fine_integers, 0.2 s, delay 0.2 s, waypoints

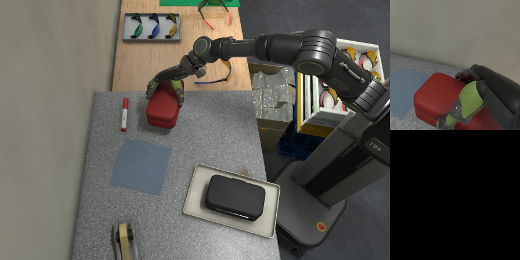R 432 -623 121, 45 23 -87, 50 -86 3, 83, tips 16 -7 111, 25 100 110, 6 100 114, -11 107 107, -32 108 83. Camera 801 -200 916, -39 -30 -87, -67 74 5
43159,-62309,12071,-28333,-7757,-7744,8350,1621,-686,11064,2521,9965,10989,646,10021,11427,-1133,10736,10682,-3176,10815,8280

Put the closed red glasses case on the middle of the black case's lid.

44169,-55980,17071,-26582,-11116,-7364,7568,1559,368,11107,2488,8991,11278,672,9510,11512,-1138,10672,10671,-3205,10897,8195
